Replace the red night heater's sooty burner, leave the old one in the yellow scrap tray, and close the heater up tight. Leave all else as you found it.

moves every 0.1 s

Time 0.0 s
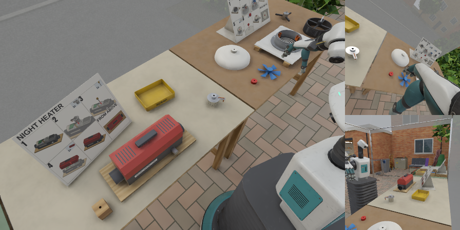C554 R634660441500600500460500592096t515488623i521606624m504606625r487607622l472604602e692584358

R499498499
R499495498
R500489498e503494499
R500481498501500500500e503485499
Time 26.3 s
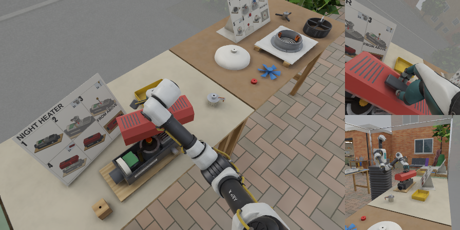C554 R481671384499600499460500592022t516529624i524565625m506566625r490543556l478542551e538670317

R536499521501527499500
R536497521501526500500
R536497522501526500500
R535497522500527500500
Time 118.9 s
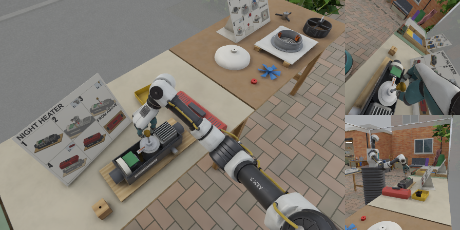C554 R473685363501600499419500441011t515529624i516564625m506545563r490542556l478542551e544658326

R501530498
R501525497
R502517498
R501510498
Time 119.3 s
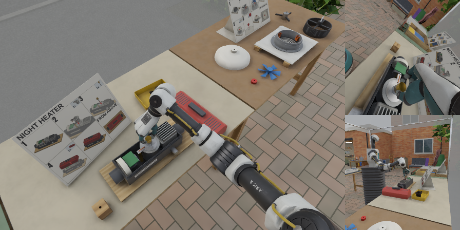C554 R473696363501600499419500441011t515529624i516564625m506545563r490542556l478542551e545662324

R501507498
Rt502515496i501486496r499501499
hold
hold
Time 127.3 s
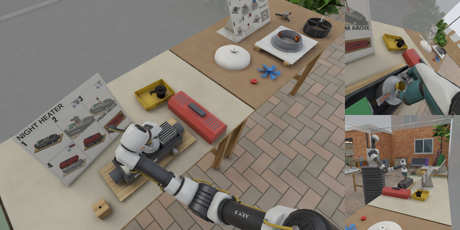C554 R473698364499600500539500592010t517529624i517565626m507545563r490543556l478542551e526678295

R501499496500543499500
R501499497500532499500
R501499497499519499500
hold
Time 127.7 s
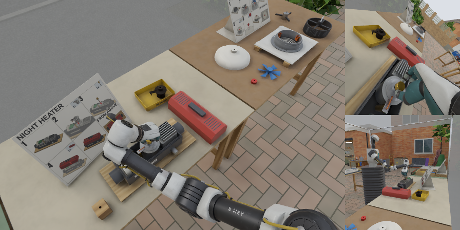C554 R473698364500600500571500570011t517529624i517564626m507545563r490543556l478542551e516670296

hold
R501499497500501500500
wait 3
R501498499500500500500
hold
Rt500518495i503477492
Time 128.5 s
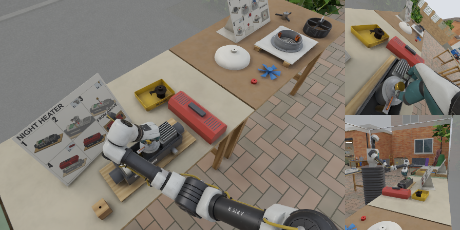C554 R473698364499600501572500569011t517528624i517564626m507545563r490543556l478542551e515669296

hold
hold
hold
hold
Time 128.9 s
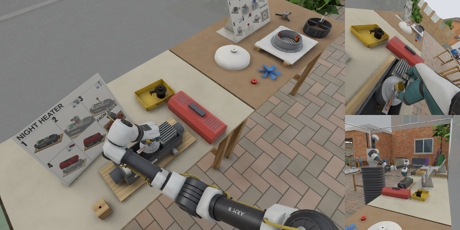C554 R473698364500600501572500569011t517528625i519563626m507545563r490543556l478542551e515669297

Rt501520494i500479492
Rt501514496i499484494
R500498498t501504499i500495499
R500498496500496500500t500499500i501501500
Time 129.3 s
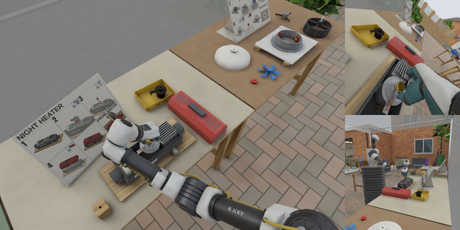C554 R473698365500600501572500569012t516527625i517564626m507545563r490543556l478542551e515669297

R500498496499479500500t500497500i502503500
R500499497500462500500t499494500i501505500m500500501
R501499499500451500500t499494500i499506499m500499505r500499502l500499501
R501498499500448500500m500498507r500498506l501498505
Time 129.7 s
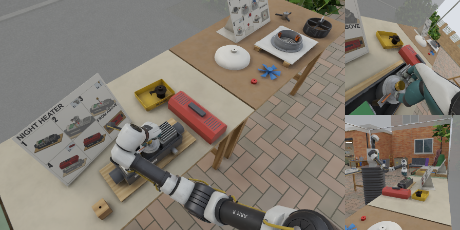C554 R473698364500600500535501594020t516523625i519570626m507544565r490543556l478541551e524678295

R501498500500447500500t499499500i497503499m500499507r500498504
R501498500501446500500i498500500m500500506r500498506l500499503
R501498499501446501500i498499500r500499505l501499503
R501497499500446501500r500499505
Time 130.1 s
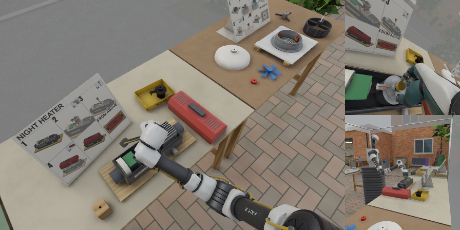C554 R473698364500600500461500592021t515521625i516573625m507543573r490540563l479539556e543683301

R500498498499447500500m500500501r500500502l501499502
R500498499499447500500r500500501l500500502
R500498499499448501500
R501497500499448501500
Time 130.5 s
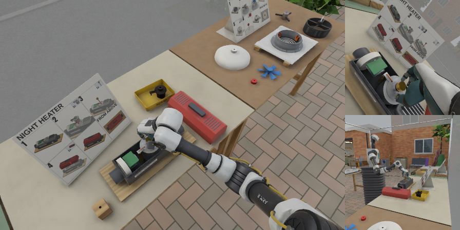C554 R473698364501600500409501540021t515521625i515572625m507543574r490540566l479538559e559676315

R501498500499449501500
R501498500499450501500
R501498500499451500500
R500498500499450500500
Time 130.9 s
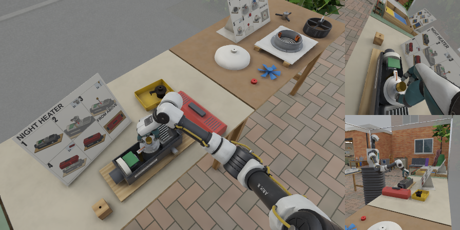C554 R474698364501600500404501471021t515521625i515572625m507543574r490540566l479539559e554667323

R499498499499452500500
R500498499500455501500t500505500i500495500
R501497498500463500500
R501496498500472500500t500505500i500495500
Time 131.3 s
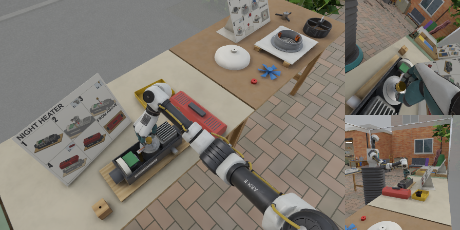C554 R473698364500600500439500421016t515525625i515569625m507543574r490540566l479539559e534656324

R501496498500484500500t500505500i500495500
R502497498501493500500t499500500i500495500
R501498498i500497500
R501499498501502499500t500508498i501493498
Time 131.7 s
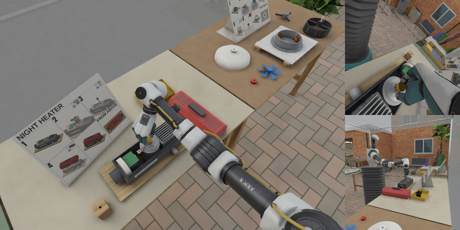C554 R473698364500600500452500412014t515526625i515566626m507543574r490540566l479539559e528652323

R501499499500513499500t501516496i502486496m500500497r500500497l500501498
R501499499500526500500t502522493i503481493l501500497
R502499499500537500500m500500497l501500497
R501498499500545500500t503521494i503481494m500500497r500500497l501500497
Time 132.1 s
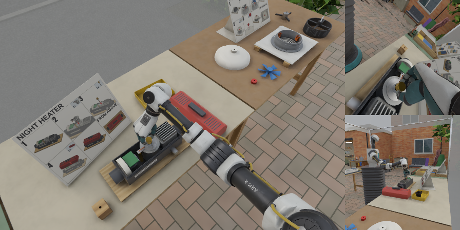C554 R473698364501600500427501432010t514529624i515565625m507543571r491540563l480539557e539660324

R501498498500548501500i503480493m500500497
R500498498501549501500m500500497r500500497l500500498
R500498498500551501500t504519494m500500497r500500497l500500498
R500498498500552500500
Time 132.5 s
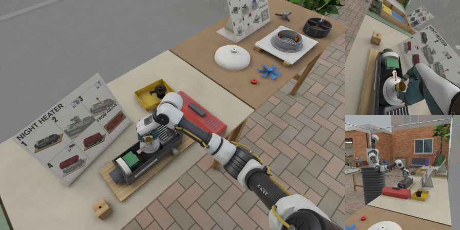C554 R473698364501600500400501493010t514529624i515565625m507543567r491540560l479539554e558669321

R500498498500553500500m500500497r499501497l500501498
R500498498501555500500
R501498498501556500500
R501498498501558500500t505519494m500501498r500501499l500501499
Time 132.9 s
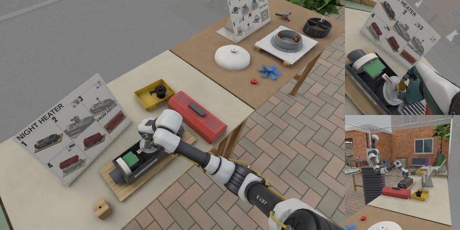C554 R473698364500600499423500564010t514529624i515565625m507543564r490541557l479540552e555679310

R501498499501558500500
R501497498500558499500
R501497498500558499500m500501500r500502499l500501500
R501498498500557499500
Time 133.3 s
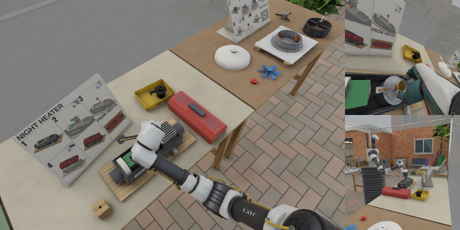C554 R473698364499600499493501600010t516529624i515565625m507544563r490542556l478541551e535682297

R502497498501554498500
R502498498500551498500
R501498498500543499500
R501497498500530499500t500519494
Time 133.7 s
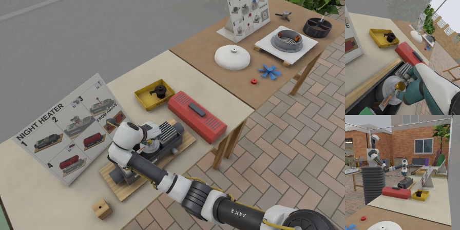C554 R473698364499600500559501581011t517529624i515565625m507545563r490543556l478542551e519673296

R501497498500518499500t499513496i502486496
R501497498500508500500t499508498i502491498
Rt500510497i502489497
R501497498500500500500t500513496i502487496
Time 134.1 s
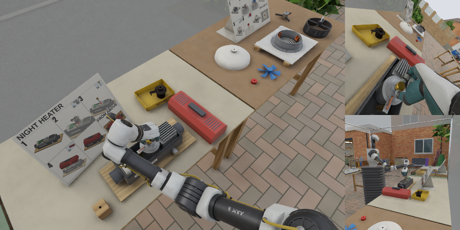C554 R473698364500600500571500570012t517528624i516565625m507545563r490543556l478542551e515669296

Rt500515496i502484495
Rt500517495i502483495
R501498498t500509498i501491498
R501498498500500500500t500499500i500501500
R501498498500490500500t500498500i500502500
R500498498500471500500t500496500i500504500
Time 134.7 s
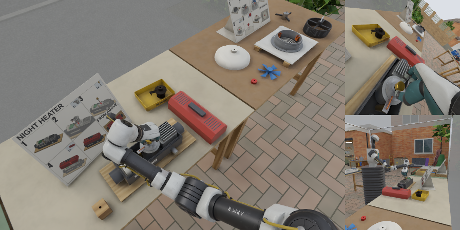C554 R473698364500600500569500573014t517527624i515567626m507545563r490543556l478542551e516670296

R501498499500456500500t499494500i500505500m500499503r500499502l500499501
R501498499500450500500i500505500m500499507r500497503l500500503
R501498499500448501500t499497500i500503500m500498507r500498506l500499503
R500498499500446501500m499500506r500499504l501498506
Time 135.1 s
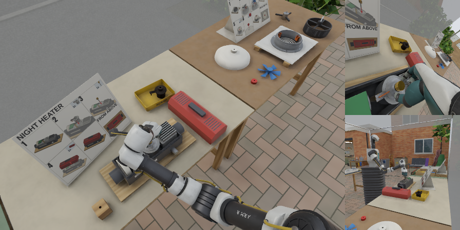C554 R473698364500600499509501600021t516522624i515572626m507544569r490540559l478541554e531681296

R500498499501446501500t499500500i500499500m499500505
R500498498501446501500r500500502l500500503
R500498498500447500500r500500502l500500502
R500498499499447500500r500500502
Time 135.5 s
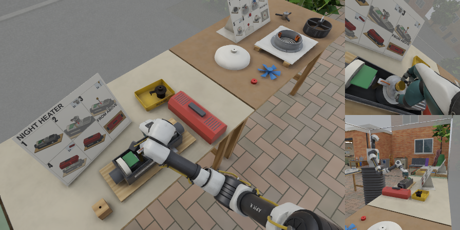C554 R473698364501600500439500579021t516521624i515572626m506543574r490541563l478540558e550682305

R499498499499446501500r500500502
R500498499499447501500r500500502
R501497499499449501500r500500502
R501497500499450501500
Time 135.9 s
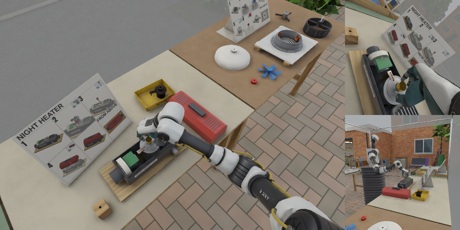C554 R473698364501600501401501516021t515521624i515572626m506543574r490540565l479539559e560672319

R500497500499450501500
R500498499499450500500
R500497498499451500500
R500497499500453500500
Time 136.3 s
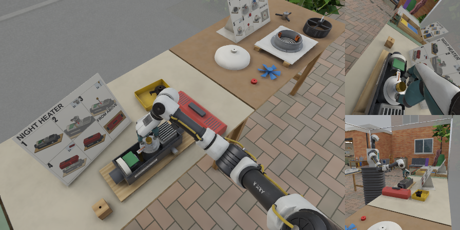C554 R473698364501600500410501456021t515521624i515572626m506543574r490540566l479539559e547664323

R500497499500458500500t500505500i500495500
R500497498500466500500
R501497497500477500500i500495500
R502497498500488500500t500504500i500494500
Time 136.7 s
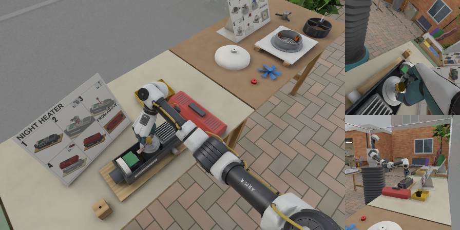C554 R473698364500600500448500415015t516525624i516567626m506543574r490540566l479539559e529653323

Rt500499500
Rt499499500i500494500
R501498498501506499500t500506499i501493498
R501498499501518499500t501515496i502486495m500500497r500500497l500500498
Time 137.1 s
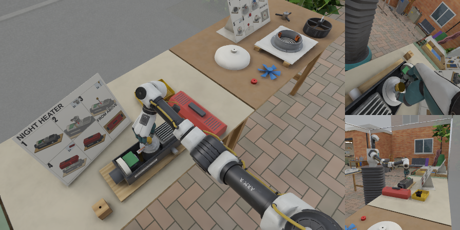C554 R473698364500600500449500414013t515525625i516564626m506543574r490540566l479539559e528652323

R501499500500530500500t502522493i503481492l501500497
R502499499500540501500t502520494m500500497r500500497
R501498498500547501500i503480493m500500497r500500497l501501498
R501498498500549500500m500500497l500500498
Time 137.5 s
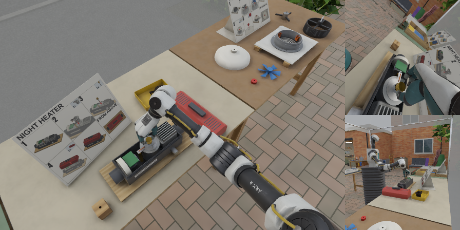C554 R473698364501600500414501450011t514528624i516564625m506544570r490540562l479540556e547664324

R501498499500551500500m500500497r500500497l500500498
R501498499500551501500
R501498499500552501500t505518495i502480493m500500497r500500497l500501498
R501498498501553500500
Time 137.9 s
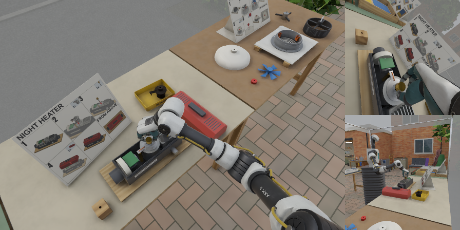C554 R473698364500600499402500518010t514529624i517564625m506544567r490540559l479540554e560672319

R501498498501556500500
R501498499501557500500m500501497r499501498l500501498
R501498499500558500500
R501499498500557499500
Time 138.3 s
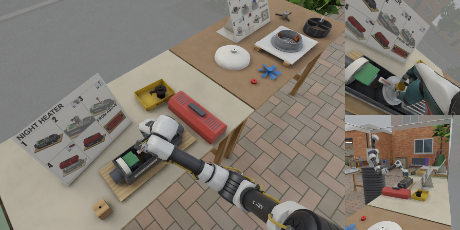C554 R473698364499600499443500582011t516529624i516564625m506545563r490541557l478541552e549682305

R501499498500558499500r500502499
R501499498501558499500
R500499498501557499500
R500498498500553499500
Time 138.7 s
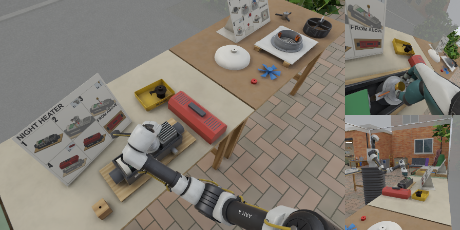C554 R473698364499600500519500598011t517529624i516564625m506545563r490543556l478541551e529680295

R500498498500548499500
R501498498500537499500
R501498498500527499500
R501498498500514499500
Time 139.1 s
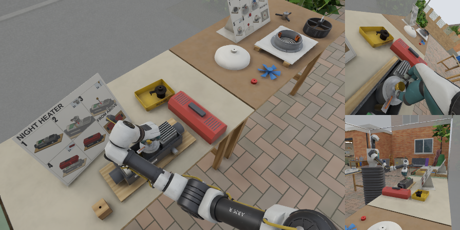C554 R473698364500600500568500574011t517529624i516564625m506545563r490543556l478541551e516670296

Rt501518495i503479493
R500498498500501500500
hold
hold
Rt500515496i501483495
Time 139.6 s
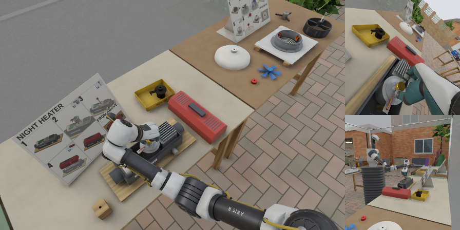C554 R473698364500600500571500570011t517529624i517564626m506545563r490543556l478541551e515669296

R500499498500497500500t500506499i500493499
R501499498500481500500t500499500i500501500
R501499498500463500500t500497500i501502500
R502499498500452500500t500494500i501504499
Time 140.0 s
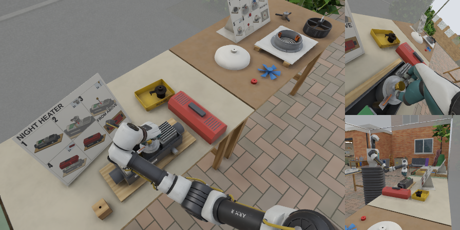C554 R473698364500600500544500590015t517527624i516568626m506545563r490543556l478541551e520674295

R501498499500448501500t499493500i500506499m500499505r500498503l501498502
R501498499500447501500t499496500i499505499m500500506r500498507l500498505
R501497499500447500500t499498500i499502500m500500506r500500505l500498505
R501497499500447500500t499500500i499500500m500500506r500500503
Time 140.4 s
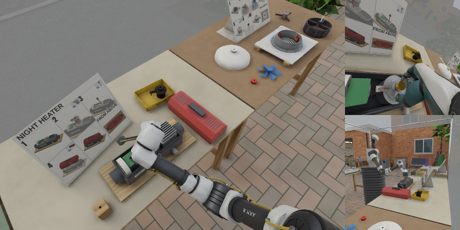C554 R473698364501600500471501596022t516522624i516573625m506544569r490541562l478539556e538683298

R500498499500447501500t499500500i499499500m500499505r500500502
R501498499500447501500l501500502
R501498499500447501500m500500502r500500502
R500498499499447501500r500500502
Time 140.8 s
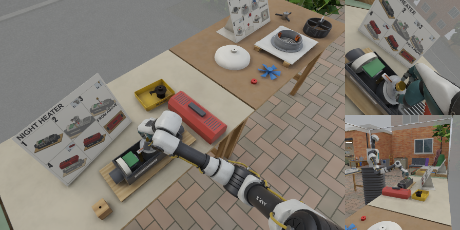C554 R473698364501600501413500550021t515522624i515572625m506543573r490541564l479539558e556679311

R500498499499447501500r500500502l500500502
R500498500499449501500
R500497500499450501500r500499501
R500497500499451500500
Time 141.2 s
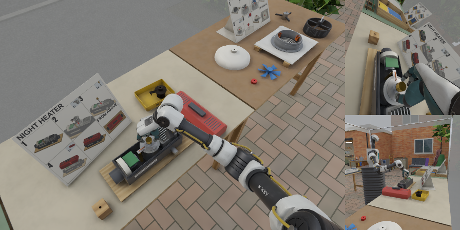C554 R473698364501600500402501480021t515522624i515572625m506543574r490540566l479539560e557669321

R500496500499451500500
R500497499500452500500
R500497499500455501500t500504500i500497500
R501497498500462500500t500505500i500495500
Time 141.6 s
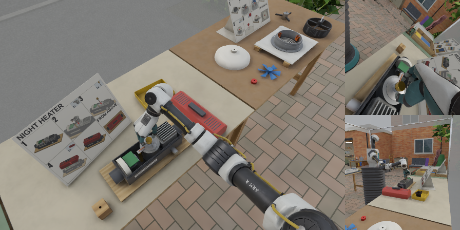C554 R473698365500600500434500425019t515523624i515571625m506543574r490540566l479539560e538659324

R501497498500471500500t500505500
R501497498500483500500t500504500i500495500
R502498498500493500500t500504500i500495500
R502498497t499499500i500495500
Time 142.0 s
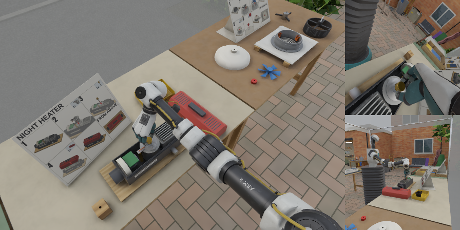C554 R473698365500600499451499413013t515527625i515567626m506543574r490540566l479539560e527651323

R502498497501501499500t500503499i501497499
R502498498501511499500t501511497i502490497m500500498r500500498l500501498
R501499499501524500500t502519494i503484494m500500497r500500497l501500497
R502498499500537500500t502521494i502482494m500500497r500500497l501500497
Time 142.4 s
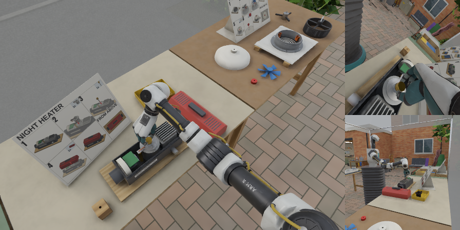C554 R473698364501600500434501425011t514529624i516565625m506544572r490540564l479539557e533656323

R502497498500544501500t503520494m500500497r500500497l501500497
R501497498500548501500m500500497r500500497
R501498498500550501500m500500497r500500497l500500498
R501498499500551500500t505518494i503481494m500500497r500500497l500500498
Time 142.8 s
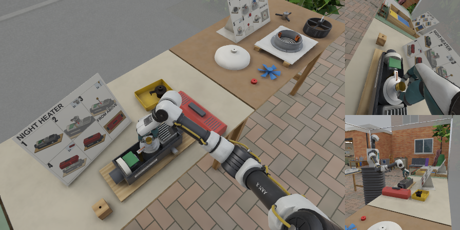C554 R473698364501600500402501482010t513530624i515565625m506544568r490540560l479539555e554667323

R501498498500552500500
R501498498500553501500i503481494m500500497r500501497l500501498
R501498498501555501500
R501498498501556500500t504517495m500500497
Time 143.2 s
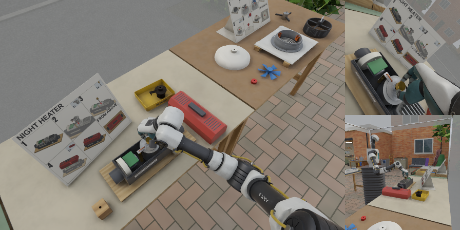C554 R473698364500600499416500554009t515530624i515566625m507544565r490541557l479540552e559676314

R500498498501557499500m500501498r499501499l500501499
R500498498500558499500
R501499498500557499500
R501499499501557499500t502517495r500502499l500501499
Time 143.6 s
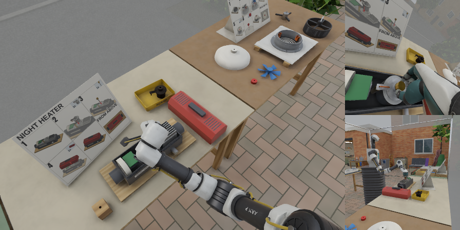C554 R473698364499600499480501598010t517530624i515566625m507545563r490541557l478541551e541683300

R501499499501558499500
R500499499501556499500
R500498499500552499500
R500498499500543499500
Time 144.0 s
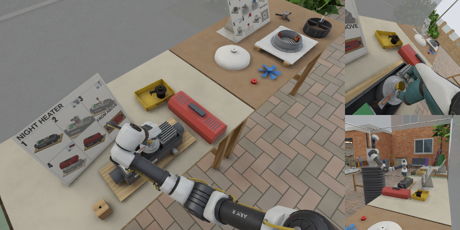C554 R473698364499600500552501585011t516529624i515565625m507545563r490543556l478542551e522676295

R501498499500531499500
R501498498501520500500
R501498498500509500500
hold
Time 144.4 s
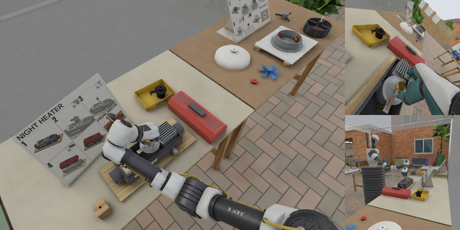C554 R473698364500600500571500570011t517529624i515565625m507545563r490543556l478542551e515669296

R501498499500500500500
hold
Rt500518494
Rt500510497i502489497
Rt500501500i500499500
R501499499500492500500t500498500i500502500
R501499499500474500500t500496500i500504500
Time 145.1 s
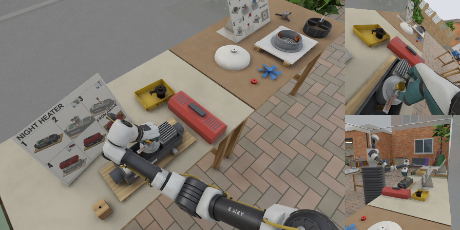C554 R473698364500600500569500573013t516528624i515567625m507545563r490543556l478542551e516670296

R501499499500458500500t500494500i500505500m500500502r500499502l500499501
R501498498500450500500t499494500i500505500m500499506r500498504l500498504
R501498498500447500500t499497500i500503500m500498507r500499503l501497504
R500498499500447501500i500501500m500499507r500499506l501499505
